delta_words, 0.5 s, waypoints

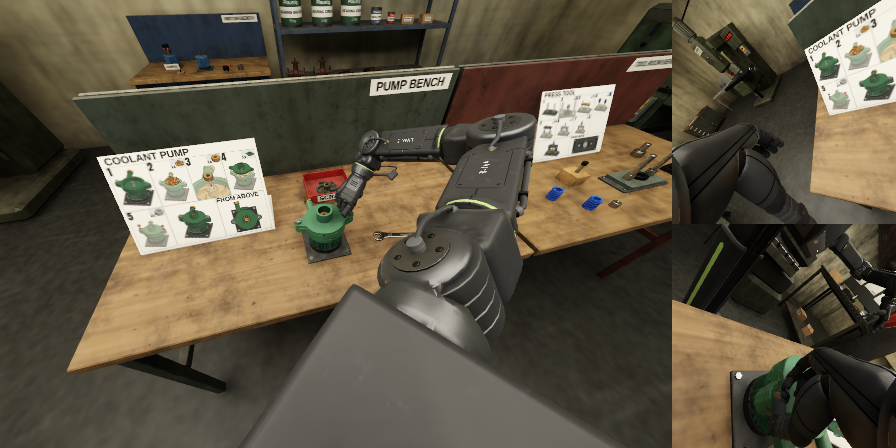R 36 479 480, -18 98 3, -52 -7 -85, 7, tips 14 25 90, 15 51 92, 5 36 57, -8 34 51, -18 33 46. L -476 293 121, 0 100 0, 83 0 -56, 81, tips 13 10 103, 18 -89 104, 3 -90 105, -11 -90 102, -24 -88 86. Base. Head -56 48. Camera 598, 0 74 67, 100 0 0

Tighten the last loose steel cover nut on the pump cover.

R right 3 down 1 away 2 tipnear 6 cw 63 tipright 3 close 7t500505498i502492496m500501496r499501497l500501498 L right 0 tipaway 0 B500500500 E501500
